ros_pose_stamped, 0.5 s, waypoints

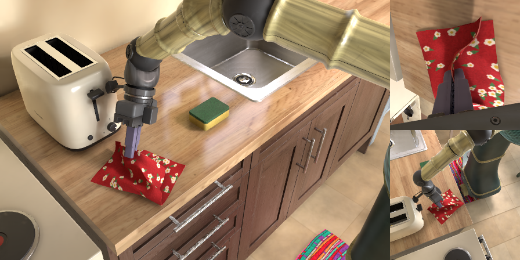R 303 -577 953, 44 20 -88, -81 -34 -48, 2. Camera 650 -20 1585, -53 -53 -66, -71 70 1
pose: {position: {x: 0.3026, y: -0.5768, z: 0.9530}, orientation: {x: -0.807, y: 0.536, z: -0.130, w: 0.210}}
gripper: {position: 0.0019}

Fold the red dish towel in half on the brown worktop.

pose: {position: {x: 0.3018, y: -0.5896, z: 0.9393}, orientation: {x: -0.795, y: 0.530, z: -0.161, w: 0.249}}
gripper: {position: 0.0000}
